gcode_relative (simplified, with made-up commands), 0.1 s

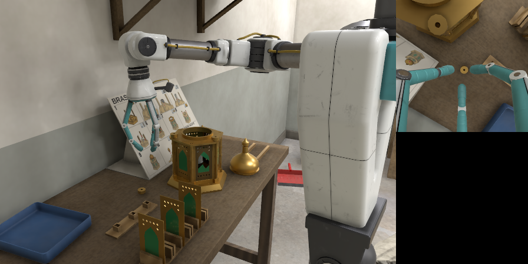R 587 -108 150, -7 -2 -100, -30 96 0, 32, tips 0 -22 200, 19 11 200, -20 11 200. Base. Camera -82 499 511, 59 -74 -33, -79 -62 -1

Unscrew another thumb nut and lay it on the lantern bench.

G91 G1 X-1.7 Y-3.7 Z8.3 A-0.7 B-0.6 C-11.1 S32.3
